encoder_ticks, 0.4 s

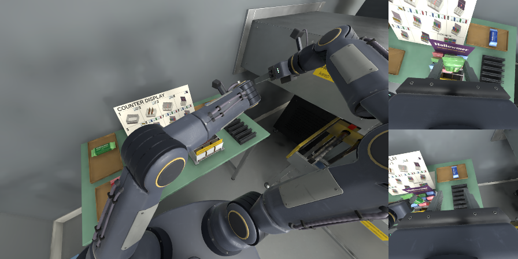R joints -9 -4 -34 77 12 64 -46, 464 -441 1266, 69 16 -71, 20 -98 -2, 52. L joints -66 59 -7 52 -41 83 87, 455 -216 1128, 57 22 -79, 36 -93 0, 49. Torso joints 522. Base. Camera 47 -24 1533, 64 -18 -75, -27 -96 0
1949,2005,1660,2924,2180,2775,1520,52,1300,2722,1965,2643,1582,2989,3035,49,522,0,0,2048

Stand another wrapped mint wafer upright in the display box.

1948,2005,1661,2924,2180,2775,1521,52,1259,2828,1948,2539,1534,2999,2997,39,522,0,0,2048
